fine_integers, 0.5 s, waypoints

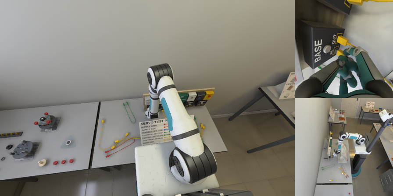R 557 69 867, 52 0 -85, -67 62 -41, 21, tips 0 32 88, 12 -6 144, -2 -9 125, -10 10 145, 17 5 104. Base. Camera 15 177 1848, 59 -9 -80, -14 -99 0
55691,6911,86743,-11398,23726,-3192,2126,0,3218,8825,1194,-583,14450,-194,-929,12484,-982,1028,14467,1742,501,10353,0,0,0

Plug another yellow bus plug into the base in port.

56313,7022,86743,-11463,23807,-3116,1935,0,2854,9979,-550,230,13217,-1174,-1641,10777,348,-283,13313,1981,688,9443,-5,14,-1
